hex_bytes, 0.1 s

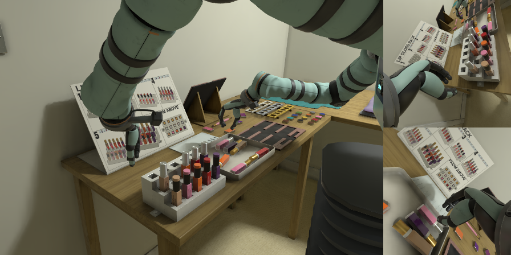R 131 377 966, -12 99 6, -85 -13 50, 21, tips 12 22 104, 18 56 105, 4 56 105. L -131 292 557, 0 100 0, 6 0 -100, 21, tips 13 -22 104, 18 -56 105, 4 -56 105. Base. Camera 466, 0 37 93, 100 0 0

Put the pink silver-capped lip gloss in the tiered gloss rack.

77381784C86587E87DBD1800800800800800800800800800800800800800800800BB4800800800800800800800800800800800800
